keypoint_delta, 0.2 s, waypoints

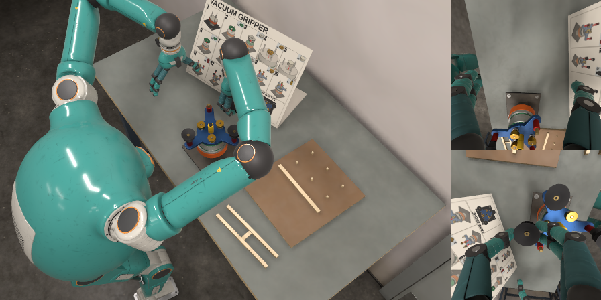R 27 1071 795, 4 100 3, -73 5 -69, 31, tips 0 -25 146, 12 23 147, -12 24 146. L -168 1121 931, -1 100 0, 82 1 57, 126, tips 0 84 140, 12 -83 141, -12 -83 141. Base. Camera 1284, 0 86 51, 100 0 0

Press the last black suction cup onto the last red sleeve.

R474500513489501490511499510t500506498i500495498m500494498 L500500500500499500500499500t500501500i500501500m500500500 B500500500
